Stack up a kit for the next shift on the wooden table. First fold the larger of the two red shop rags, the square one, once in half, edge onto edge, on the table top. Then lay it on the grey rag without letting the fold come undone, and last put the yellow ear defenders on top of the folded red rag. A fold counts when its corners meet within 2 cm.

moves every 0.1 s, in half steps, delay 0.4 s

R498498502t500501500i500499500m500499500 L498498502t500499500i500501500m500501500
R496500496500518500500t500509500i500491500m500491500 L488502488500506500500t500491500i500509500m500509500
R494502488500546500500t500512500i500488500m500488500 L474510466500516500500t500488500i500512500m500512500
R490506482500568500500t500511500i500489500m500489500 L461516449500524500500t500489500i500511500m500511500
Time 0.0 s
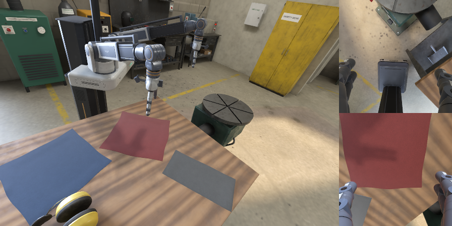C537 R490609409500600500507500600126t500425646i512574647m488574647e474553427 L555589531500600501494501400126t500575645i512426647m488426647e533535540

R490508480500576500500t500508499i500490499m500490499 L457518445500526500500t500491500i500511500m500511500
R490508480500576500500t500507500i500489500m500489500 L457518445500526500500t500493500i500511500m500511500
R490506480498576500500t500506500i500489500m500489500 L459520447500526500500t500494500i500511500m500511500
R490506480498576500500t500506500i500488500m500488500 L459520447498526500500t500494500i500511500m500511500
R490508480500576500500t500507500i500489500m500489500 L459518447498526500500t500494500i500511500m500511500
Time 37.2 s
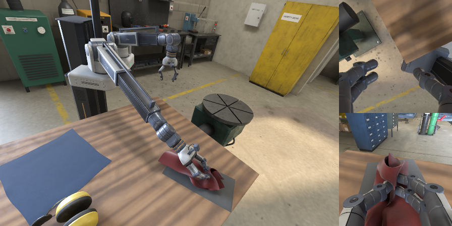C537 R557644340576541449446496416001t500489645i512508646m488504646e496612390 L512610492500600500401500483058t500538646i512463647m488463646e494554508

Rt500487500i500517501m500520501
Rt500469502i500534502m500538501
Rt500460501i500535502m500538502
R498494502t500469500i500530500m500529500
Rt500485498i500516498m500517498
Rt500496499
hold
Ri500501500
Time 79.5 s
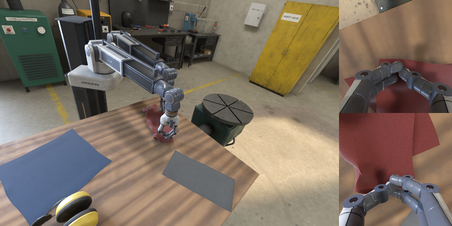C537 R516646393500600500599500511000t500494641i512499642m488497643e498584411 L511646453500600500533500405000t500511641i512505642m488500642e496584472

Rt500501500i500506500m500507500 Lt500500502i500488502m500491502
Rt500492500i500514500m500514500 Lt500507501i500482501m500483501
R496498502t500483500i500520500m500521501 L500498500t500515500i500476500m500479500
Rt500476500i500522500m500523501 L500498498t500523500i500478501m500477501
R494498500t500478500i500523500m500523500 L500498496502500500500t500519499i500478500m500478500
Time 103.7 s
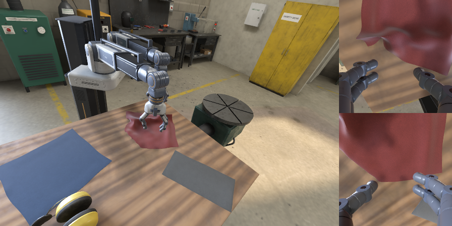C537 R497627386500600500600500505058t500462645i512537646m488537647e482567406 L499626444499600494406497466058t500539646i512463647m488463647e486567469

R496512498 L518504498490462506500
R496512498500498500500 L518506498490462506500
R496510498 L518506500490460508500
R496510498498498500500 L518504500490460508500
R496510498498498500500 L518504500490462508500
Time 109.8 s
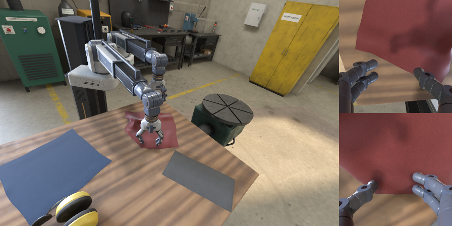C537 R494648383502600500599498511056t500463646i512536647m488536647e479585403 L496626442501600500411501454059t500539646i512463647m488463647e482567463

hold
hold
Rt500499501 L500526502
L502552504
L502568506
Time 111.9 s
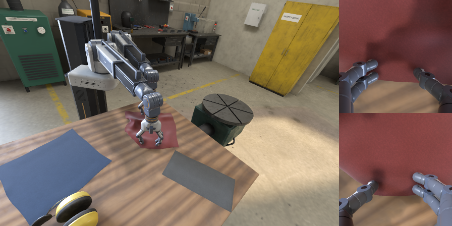C537 R494649383501600500599499511056t500463645i512536647m488536647e479586403 L489648442501600500401501487058t500539646i512463647m488463647e476586464

Ri500495500m500495500 Lt500495500i500505500m500505500
R502506502t500504501i500495500m500494500 Lt500495500i500505500m500505500
Rt500504501i500495500m500494500 Lt500495500i500505500m500505500
Ri500495500m500495500 Li500505500m500505500
Rt500505500i500495500m500494500 Lt500496500i500505500m500505500
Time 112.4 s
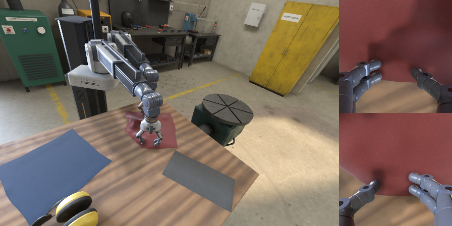C537 R494649383501600500599499511045t500467645i512529647m488530647e479586403 L488648442502600500401502487048t500534645i512469647m488470646e475586464

Rt500505500i500495500m500494500 Lt500496500i500505500m500505500
Rt500505500i500495500m500494500 Lt500496500i500505500m500504500
Rt500504500i500495500m500494500 Lt500496500i500505500m500504500
Rt500504500i500495500m500494500 Lt500496500i500505500m500504500
Rt500504501i500495500m500494500 Li500505500m500504500
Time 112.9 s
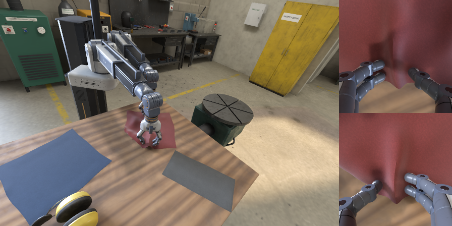C537 R494649383501600500599499511034t500471645i512522647m488522647e479586403 L488648442502600500401502487037t500529645i512475647m488476646e475586464

Ri500495500m500494500 Lt500496500i500505500m500504500
Rt500504501i500495500m500494500 Lt500497501m500504501
Rt500504500i500495500m500494500 Lt500497501i500504501m500504501
Rt500504500i500495500m500494500 Lt500497501i500504501m500504501
Rt500504501i500495500m500494500 Lt500496500i500505500m500505500
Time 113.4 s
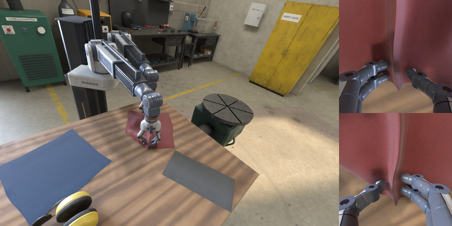C537 R494649383501600500599499511020t500477645i512515647m488514647e479586403 L488648442502600500401502487026t500524645i512481646m488482646e475586464

Rt500504501i500495500m500494500 Lt500496500i500506500m500505500
Rt500504501i500495500m500494500 Lt500496500i500505500m500505500
Rt500504500i500495500 Li500505500m500504500
Rt500499500i500494500 Lt500497501i500505500m500504500
Rt500505498i500496498m500495497 Lt500496500i500505500m500504500
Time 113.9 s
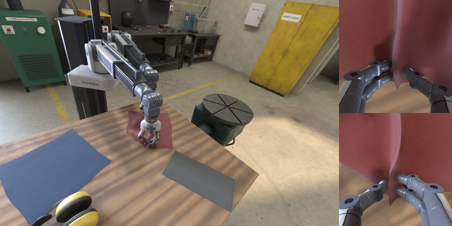C537 R494649383502600500599498511007t500483645i512508647m488505647e479586403 L489648442502600500401502487014t500519645i512488647m488488646e475586464

Rt500515494i500489494m500487493 Lt500501500i500505500m500505500
Rt500525488i500483490m500480489 Li500506500m500505500
Rt500527486i500481489m500478488 Li500506500m500506500
Lm500506500
Lt500489496i500507496m500507496
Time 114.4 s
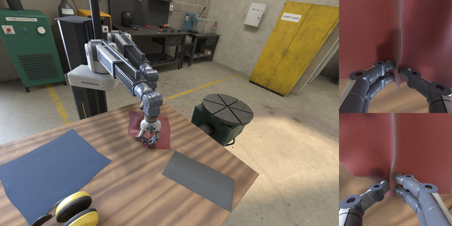C537 R494649383502600500599498511000t500485645i512503647m488502647e479586403 L488648442502600500401502487006t500516645i512493647m488493647e475586464

Lt500479491i500514492m500514492
Lt500472486i500519488m500519488
Lm500516490
Lt500477488
L500506502m500515491
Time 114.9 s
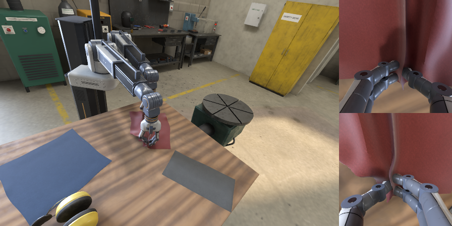C537 R494649383502600500599498511000t500487644i512502646m488501647e479586403 L489648442502600500401502487000t500516644i512499646m488499646e476586464

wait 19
R500500502 L500500502
R500490502500500502500 L500492502502500502500
R500478502m500479488 L500480502
R500466502500500502500 L500470502500500502500
R500458502 L498462502
R500450502 L498452502
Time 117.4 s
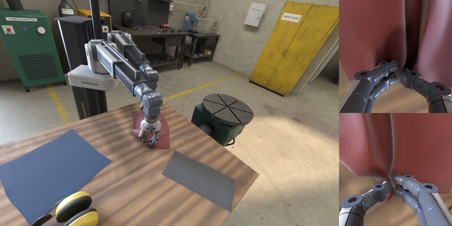C537 R494649383502600500599498511000t500488644i512502646m488500646e479586403 L489649442502600500401502487000t500513643i512500645m488501644e475586464

R498456502 L498456502
R498474502 L500474502
hold
hold
hold
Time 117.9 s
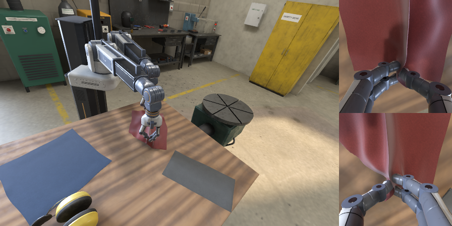C537 R494640383501600500599499511000t500488644i512502646m488500646e480579403 L489640442500600500401500487000t500513643i512500645m488501644e476580464

R496470502 L496472502
R494444502 L492446502
R492428502498500500500 L490428500
R490430502 L490430502
R490430502 L492430502500500502500
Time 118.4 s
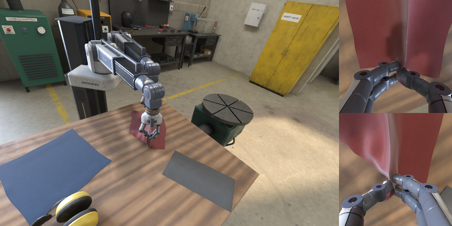C537 R494638383501600500599499511000t500488644i512502646m488500646e479577403 L489638442500600500401500487000t500513643i512500645m488501644e476577464

R490432502 L490432502
R488440506 L484440506
R484448512500498500500 L476450510500498500500
R480456516500494500500 L470458516500494500500
R476462520500494502500 L466462518500494500500
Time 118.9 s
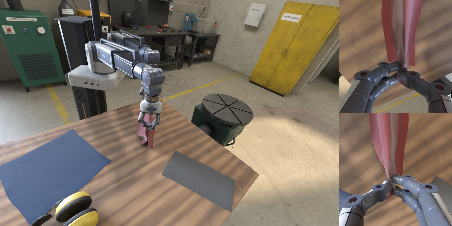C537 R492621383500600500599500511000t500488644i512502646m488500646e478564403 L487621442500600500401500487000t500513643i512500645m488501644e475565464

R476464520500494500500 L464464521500494500500
R478466520500494500500 L466466518500494500500
R486476514 L478476512
L490490506
hold
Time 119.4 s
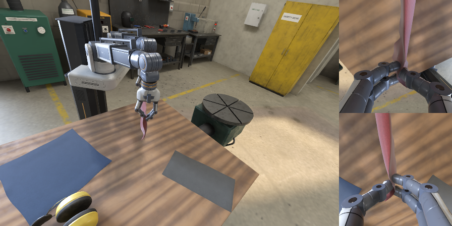C537 R488610386500600499599500514000t500488644i512502646m488500646e475554406 L480610445500600500401500484000t500513643i512500645m488501644e470554466

hold
hold
hold
hold
hold
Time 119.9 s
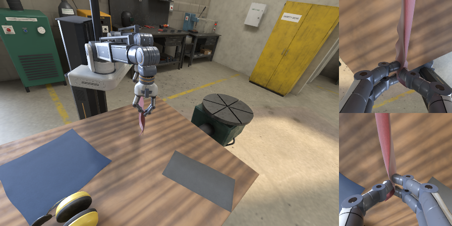C537 R486607388500600500599500516000t500488644i512502646m488500646e472550408 L477607446500600500402500482000t500513643i512500645m488501644e466551469

hold
hold
hold
hold
hold
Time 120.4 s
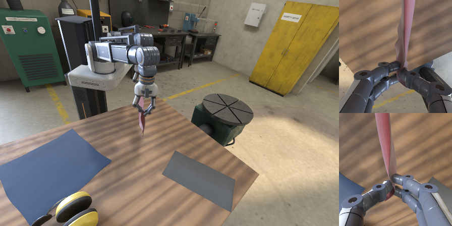C537 R486607388500600500599500516000t500488644i512502646m488500646e472550408 L477607447500600500402500482000t500513643i512500645m488501644e466551469

hold
R506520504 L508520506
R516544504 L516544506
R524558506 L524558508
R530554506500500502500 L528554508500500502500
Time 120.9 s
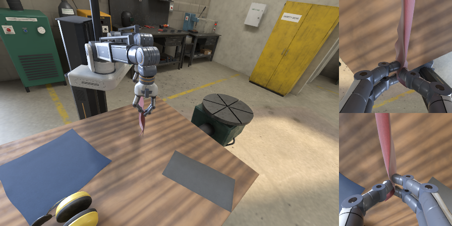C537 R486607388500600500599500516000t500488644i512502646m488500646e472551408 L477607447500600500402500482000t500513643i512500645m488501644e466551469

R536548509500500504500 L536550509498500504500
R544546511498500506500 L544546509498500504500
R552542511498500506500 L552544509498500506500
R556542511498500508500 L556542511498500508500
R558540511498500508500 L558540511498500508500
